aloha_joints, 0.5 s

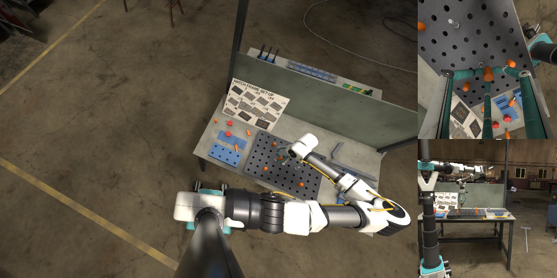R joints 14 91 -42 129 74 -67 -60, 350 -438 979, -1 4 -100, -19 98 4, 17, tips 0 -14 198, 14 9 199, -13 8 199. Torso joints 540. Base. Camera 28 -6 2039, 36 4 -93, 11 -99 -1
[0.242, 1.585, -0.741, 2.243, 1.293, -1.165, -1.053, 0.10, 0.000, -0.014, 0.198, 0.014, 0.009, 0.199, -0.013, 0.008, 0.199, 0.540, 0.000, 0.000, 0.000]

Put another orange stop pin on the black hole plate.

[0.205, 1.561, -0.773, 2.072, 1.303, -1.077, -1.201, 0.14, 0.000, 0.010, 0.188, -0.020, -0.011, 0.182, 0.021, -0.013, 0.181, 0.540, 0.000, 0.000, 0.000]
